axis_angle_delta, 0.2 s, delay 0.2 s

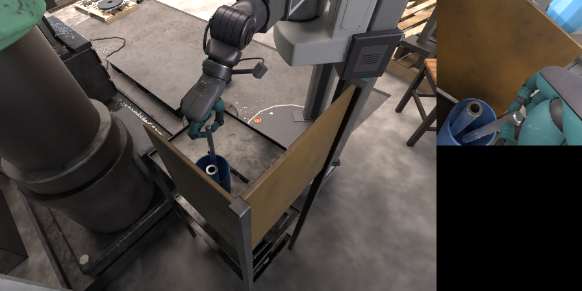R 379 624 216, 0 7 -100, 73 68 5, 0, tips 17 34 104, 19 60 104, 7 33 70, -8 29 64, -17 31 56. Camera 299 990 646, 10 -61 -79, -99 -1 -12

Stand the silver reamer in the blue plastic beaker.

position: -0.1 0.0 -5.9; rotation: 0.97 -0.21 0.09 0.1; gripper: 0.0; thumb: 0.0 0.4 -0.2; index: 0.1 -0.9 -0.5; middle: 0.0 0.0 0.1; ring: 0.0 0.0 -0.1; little: 0.0 0.0 0.1
